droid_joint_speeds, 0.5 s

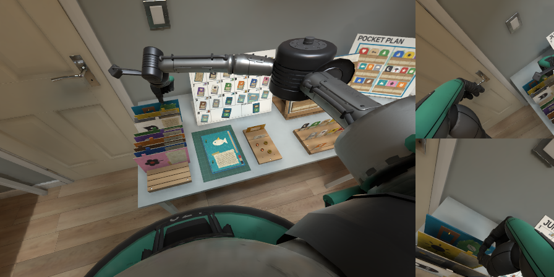R joints 83 13 -93 79 49 -71 81, 567 44 175, -2 7 -100, 99 -10 -3, 0, tips 15 42 122, 17 54 124, 6 45 63, -10 43 56, -22 42 51. L joints 104 70 -57 115 86 -102 43, 407 274 507, 0 0 -100, -100 0 0, 96, tips 15 12 123, 21 -106 124, 4 -106 125, -13 -107 122, -28 -104 102. Torso joints 357. Base. Head -14 54. Camera 83 -18 577, 54 -14 -83, -25 -97 1

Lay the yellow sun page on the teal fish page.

[-0.09, -0.23, -0.12, -0.23, -0.23, 0.14, -0.05, 1.00, 0.000, 0.000, 0.000, 0.000, 0.000, 0.000, 0.000, 0.000, 0.000, 0.000, 0.000, 0.000, 0.000, 0.000, 0.000, 0.00, 0.00, 0.00, 0.00, 0.00, 0.00, 0.00, 0.00, 0.000, 0.000, 0.000, 0.000, 0.000, 0.000, 0.000, 0.000, 0.000, 0.000, 0.000, 0.000, 0.000, 0.000, 0.000, 0.000, 0.000, 0.000, 0.000, 0.00, 0.00]
